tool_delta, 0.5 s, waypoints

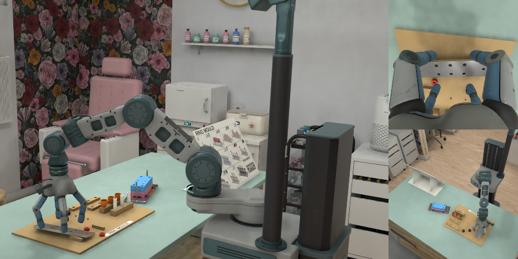R -417 622 1507, 3 100 -2, -38 3 92, 104, tips 0 -61 158, 62 0 158, 0 62 158, -61 0 158. Base. Camera 1522, 1 20 98, 100 -3 0

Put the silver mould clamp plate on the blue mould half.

R502504523497502494501t500500500i500500500r500500500 B500500500
